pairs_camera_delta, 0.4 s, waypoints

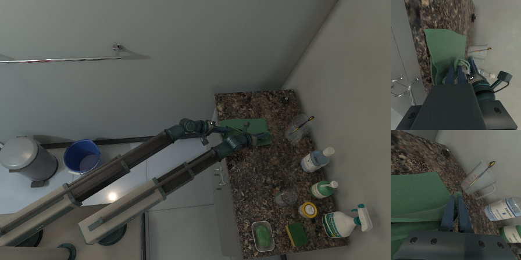R 360 23 1297, 76 -17 63, 65 29 -71, 8. L 168 5 1287, 87 11 49, 47 -51 -72, 6. Camera 2075, 7 -44 -90

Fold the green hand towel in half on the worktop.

R: position x=-3 y=-21 z=+17 rotation rx=-2.9 ry=-0.1 rz=+0.9 grip=-4 | L: position x=-4 y=-17 z=+16 rotation rx=-0.2 ry=-2.0 rz=+0.1 grip=+1
